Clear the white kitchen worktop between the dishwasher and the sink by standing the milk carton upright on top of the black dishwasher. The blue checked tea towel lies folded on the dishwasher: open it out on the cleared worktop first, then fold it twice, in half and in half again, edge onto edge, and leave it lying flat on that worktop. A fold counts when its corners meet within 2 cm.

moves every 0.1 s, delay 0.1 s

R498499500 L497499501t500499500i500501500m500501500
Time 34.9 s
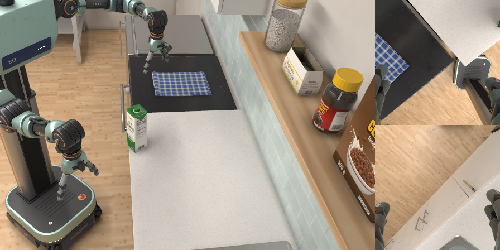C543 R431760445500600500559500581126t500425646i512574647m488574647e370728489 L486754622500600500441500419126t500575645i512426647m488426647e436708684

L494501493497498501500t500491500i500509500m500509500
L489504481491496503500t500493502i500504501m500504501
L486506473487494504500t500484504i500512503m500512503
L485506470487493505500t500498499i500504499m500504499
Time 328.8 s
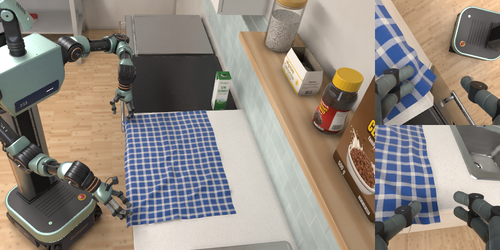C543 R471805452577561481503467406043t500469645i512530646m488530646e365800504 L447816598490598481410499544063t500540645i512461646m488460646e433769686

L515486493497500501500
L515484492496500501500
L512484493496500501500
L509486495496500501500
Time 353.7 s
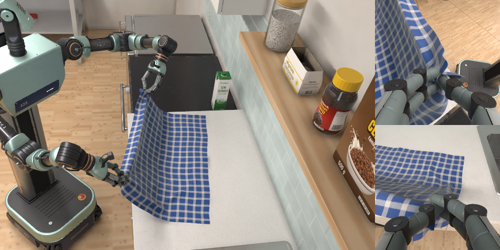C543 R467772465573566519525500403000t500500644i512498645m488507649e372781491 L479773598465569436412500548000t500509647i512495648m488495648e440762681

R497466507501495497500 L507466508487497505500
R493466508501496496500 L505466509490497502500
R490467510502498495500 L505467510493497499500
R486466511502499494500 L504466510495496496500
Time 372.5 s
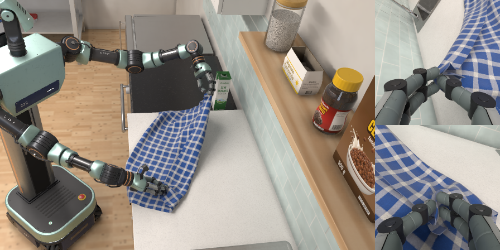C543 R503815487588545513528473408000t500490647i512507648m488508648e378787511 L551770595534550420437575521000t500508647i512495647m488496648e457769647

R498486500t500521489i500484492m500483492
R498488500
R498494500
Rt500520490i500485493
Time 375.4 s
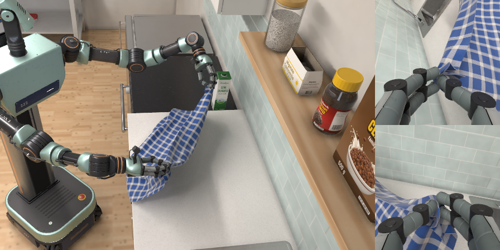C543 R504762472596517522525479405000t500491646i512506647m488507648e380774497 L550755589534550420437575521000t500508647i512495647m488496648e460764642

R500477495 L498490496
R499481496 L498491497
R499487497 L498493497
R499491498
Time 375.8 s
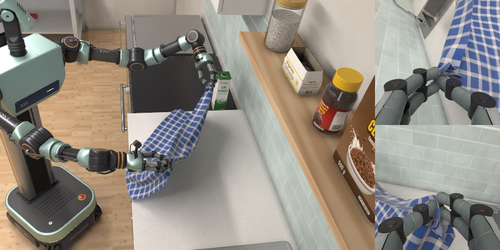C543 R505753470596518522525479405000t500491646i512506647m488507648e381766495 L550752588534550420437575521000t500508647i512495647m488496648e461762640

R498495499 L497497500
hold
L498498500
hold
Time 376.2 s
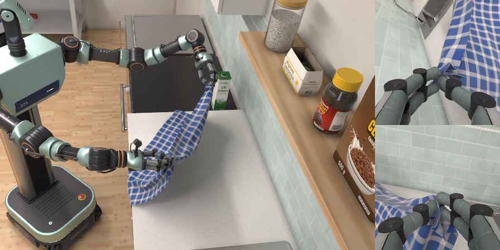C543 R505752470596518522525479405000t500491646i512506647m488507648e382764494 L550751588534550420437575521000t500508647i512495647m488496648e461761640

hold
hold
hold
hold
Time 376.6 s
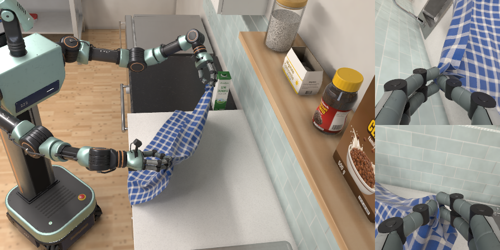C543 R505752470596517522525479405000t500491646i512506647m488507648e382764494 L550751588534550420437575521000t500508647i512495647m488496648e461761639

hold
hold
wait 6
R498501500500501500500 L499501500500499498500
R499505500500503500500 L501505500501498497500
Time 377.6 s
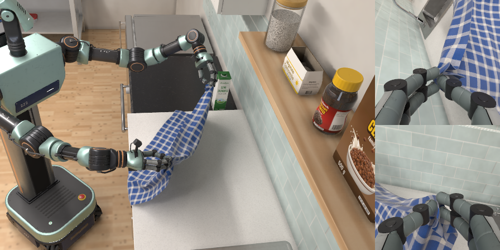C543 R505752470596517521525479405000t500491646i512506647m488507648e382764494 L550751588534550420437575521000t500508647i512495647m488496648e461761639

R500510500500506500500 L504510499503497495500
R501515500500508500500 L507515498504496494500
R502520500500509499500 L509520498504495493500
R503523499500508499500 L510523498504495493500
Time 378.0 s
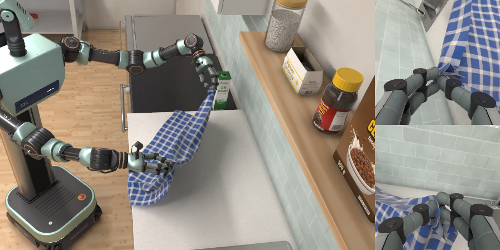C543 R506757469598518512516479403000t500491646i512507647m488507648e381769497 L553757587542551425442579521000t500508647i512495647m488496648e460765640

R504525498500507500500 L510525498503496494500
R505525498500505500500 L508525497502498496500
R503527498500502502500 L505526497502500498500
R500526499500500503500 L502525498503502500500
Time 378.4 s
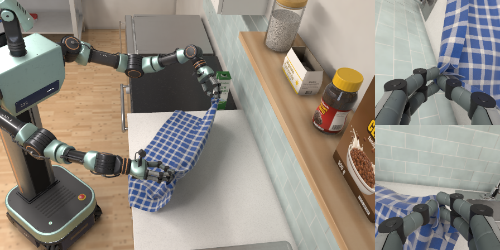C543 R509769468598518504507479402000t500492646i512507647m488507648e381775501 L558769586549551429447582522000t500508647i512495647m488496648e458771640

R496524500500499505500 L497524500505505502500
R493524502499498508500 L493523503507507504500
R488522504499497508500 L489523505509509505500
R484521505500496507500 L485521505509510505500
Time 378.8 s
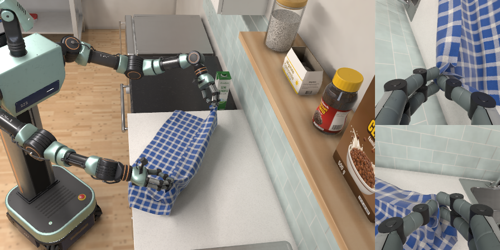C543 R508781469596527506512480403000t500492646i512507647m488507648e381775501 L557781587540558430446577533000t500508647i512495647m488496648e458772638

R480520507500494506500 L481518506509511504500
R478518508500493504500 L479517508508511503500
R476517509500492502500 L477516509508511503500
R476515509500491500500 L476515509507511503500
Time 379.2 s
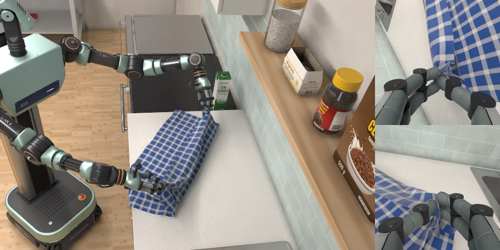C543 R500790472593534514522481404000t500491646i512507647m488507648e377783502 L549790590525569432449569551000t500508647i512495647m488496648e458771638

R476514508500492500500 L476514510506510503500
R475515508500494500500 L476514510505510503500
R475514510500495500500 L476514509503509504500
R476514510 L476513509502508505500
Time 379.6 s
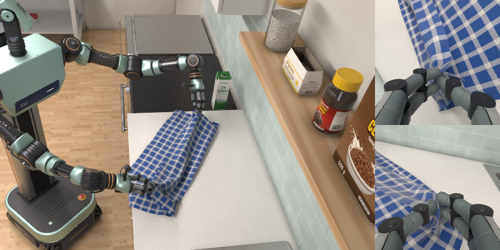C543 R489797476591535524532480407000t500491646i512507647m488507648e370793503 L539797594512576436455562564000t500508647i512495647m488496648e456775642

R475514509 L475513510501507506500
R476514509500499499500 L476513510500506505500
R478512509 L479512508500505505500
R482509507 L482508507500505504500
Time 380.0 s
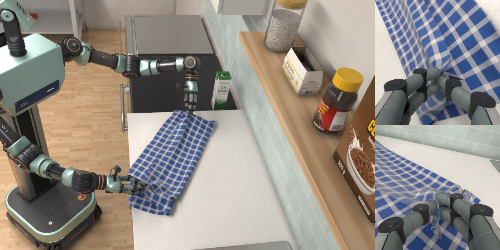C543 R479804480590534525533480408000t500491646i512507647m488507648e363803507 L529804599500577436457558569000t500508647i512495647m488496648e453778647

R487506504 L486506504500504503500
R492504503 L491504503500502502500
R496501501
hold
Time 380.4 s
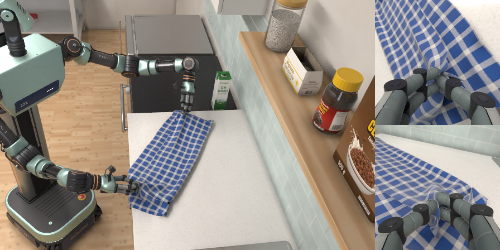C543 R475807482591534525533480408000t500491646i512507647m488507648e358808510 L525807601494577436458556571000t500508647i512495647m488496648e452780650

R498499500
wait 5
R497500500500500501500 L497500501501501500500
R495501500500499503500 L495501502502502500500
R492503500499498504500 L493502503504504499500
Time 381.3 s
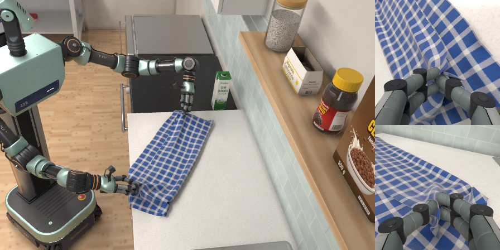C543 R474807482590535526534480408000t500491646i512507647m488507648e358808510 L525807601493577437458555572000t500508647i512495647m488496648e452780650

R490504499498498505500 L491504504506505499500
R488505499497498507500 L490505505507505499500
R488506500497497508500 L490506505508505498500
R488506500498497506500 L490507505507505499500
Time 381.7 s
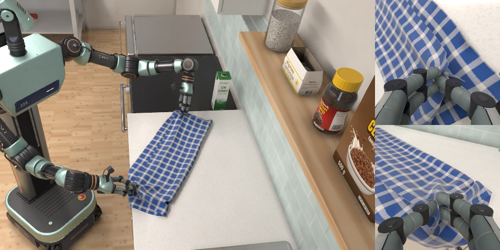C543 R471809482586543527538481409000t500491646i512506647m488507648e357808509 L522809603490582444463550579000t500508647i512495647m488496648e451781650

R489506500499498504500 L491507505505504499500
R490507500499499503500 L492507504503503499500
R492506500 L492507504
R494504500 L494505503
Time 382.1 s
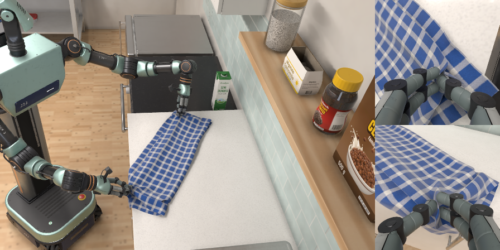C543 R466813483582550529542482411000t500491646i512506647m488507648e356809509 L518813605488586451469544584000t500508646i512495647m488496648e450783651

R496502500 L497502502
hold
L498499500
hold
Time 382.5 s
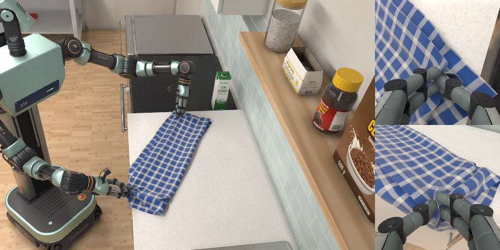C543 R465815483582550529542482411000t500491646i512506647m488507648e355810509 L517815606488586451470544585000t500508646i512495647m488496648e449784653

R498499500
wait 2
R497499500 L498499501
R496499502 L497499502
R494500504 L496499504
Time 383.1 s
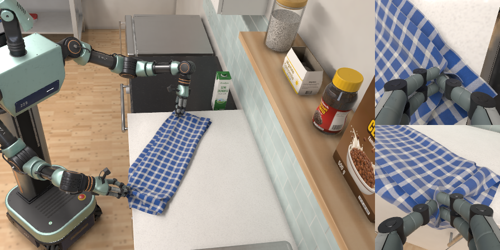C543 R465815483582550529542482411000t500491646i512506647m488507648e355810509 L517815606488586451470544585000t500508646i512495647m488496648e449784653

R492500505 L495500505
R491500506 L495500505
R490500506 L495500506
R491501506 L496500506
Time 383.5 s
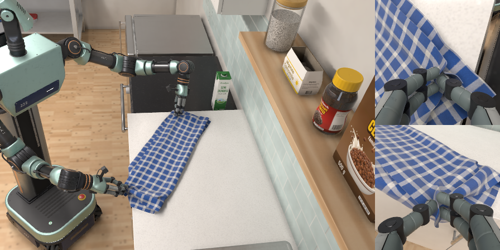C543 R462815485582550529542482411000t500491646i512506647m488507648e353812512 L516816608488586451470544585000t500508646i512495647m488496648e447784656

R492503505 L496501504
R494503503 L497501503
R496504502 L498501503
R497504501 L498502502
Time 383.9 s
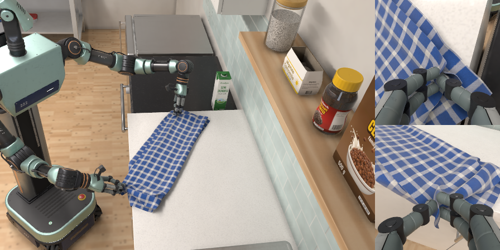C543 R459817487582550529542482411000t500491646i512506647m488507647e350814514 L515816610488586451470544585000t500508646i512495647m488496648e446784658

R498503500
hold
R499499500 L499501501501500501500
hold
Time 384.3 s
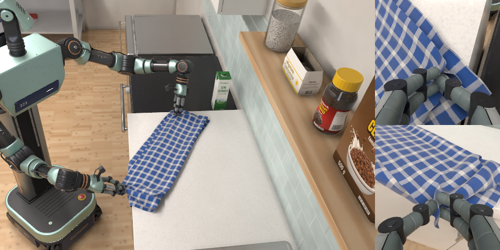C543 R459818488582550529542482411000t500491646i512506647m488507647e350815515 L515817610488586451470544585000t500507646i512495647m488496648e446784659

hold
R499494500500498500500 L499497500
R500489500500496500500 L500493500
R501482499500493500500 L502485499
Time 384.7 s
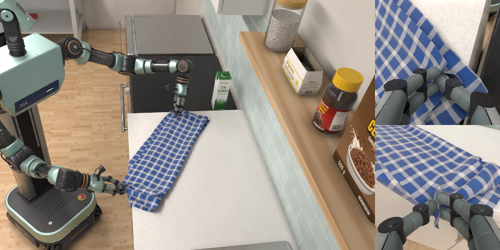C543 R459817488581550531544482412000t500491646i512506647m488507647e350814514 L515816610488587451469543585000t500508646i512495647m488496648e447783658

R501476498500491500500 L502478499
R502471498500490500500 L503474498500500499500
R503470498500490500500 L504473498500500498500
R505471498500492500500 L506473497500499496500
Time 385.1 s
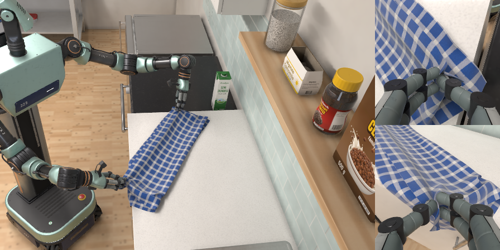C543 R461806488576550541556482419000t500491646i512506647m488507647e355809507 L517807609488587451470544585000t500508646i512495647m488496648e449781656

R506471498500495500500 L507473496500499495500
R508471498 L509472496500499493500
R508472497 L510474495500499491500
R508473497 L510475495499499491500
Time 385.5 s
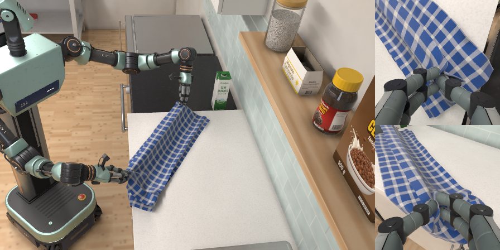C543 R464794487573550546561482423000t500492646i512506647m488507647e362801501 L521796608497587451472546584000t500508646i512495647m488496648e452777654

R508475497 L510476495499499492500
R505482497 L507482496500499494500
R503487498 L503488497500499496500
R500493499 L500494499500500498500
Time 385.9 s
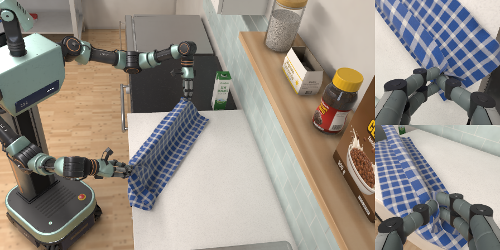C543 R468785486573550546561482423000t500492646i512506647m488507647e367795499 L526787606507587451476549584000t500508646i512495647m488496648e454774652

hold
hold
hold
hold
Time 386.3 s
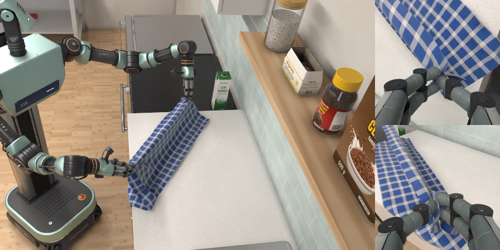C543 R468784486574550546561482422000t500492646i512506647m488507647e368794498 L526787606507587450477550584000t500508646i512495647m488496648e454774652

hold
R499499499
R499500499
hold
R498499499
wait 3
R499498500 L499498500
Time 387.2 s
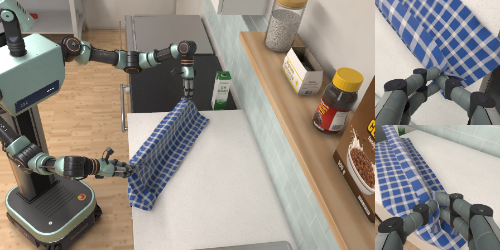C543 R468784485574550546560482422000t500491646i512506647m488507647e368794498 L526787606507587450477550584000t500507646i512495647m488496648e454774652

R501496499 L500495499500500499500
R505493497498501499500 L502492498501500498500
R510488494497502498500 L505486496502499496500
R514485492496503498500 L508482494502499495500
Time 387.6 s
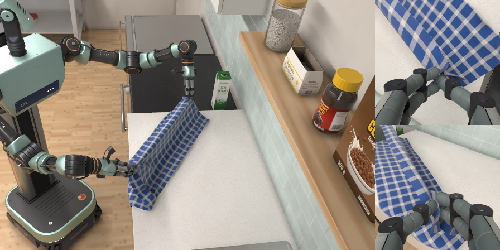C543 R471782484574550544560480422000t500492646i512506647m488507647e369792498 L528784605509587451478550584000t500507646i512495647m488496648e455773650

R518481491495504497500 L511477493502499493500
R520479490494504497500 L512475492502499493500
R521478490494504497500 L512475492503499493500
R521477489494505496500 L513475491503499492500
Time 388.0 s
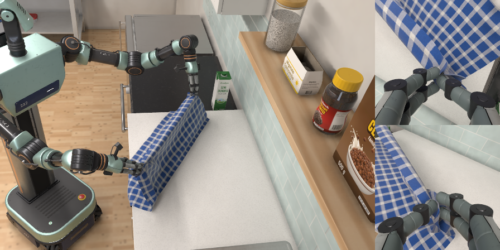C543 R480774480578551536555472421000t500492646i512506647m488507647e374784497 L534775602518587454481549585000t500507646i512495647m488496648e458769644

R520478489494505496500 L513475491502498492500
R521478490494505495500 L514475491500498492500
R521478490494507493500 L516477491499497492500
R521479489494507492500 L516479491499497491500
